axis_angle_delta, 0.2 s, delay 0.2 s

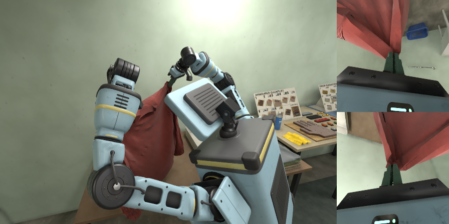R 481 -152 668, 64 0 -77, 0 100 0, 4. L 429 315 671, 63 13 -77, -20 98 0, 3. Base. Camera -116 596 906, 59 -70 -40, -79 -61 -9

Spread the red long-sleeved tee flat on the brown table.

right position: 0.0 0.1 0.0; rotation: -0.10 -0.97 0.22 0.1; gripper: 0.4
left position: 0.0 0.1 0.0; rotation: 0.12 -0.40 0.91 0.1; gripper: 0.1
base: -0.5 -1.6 1.8
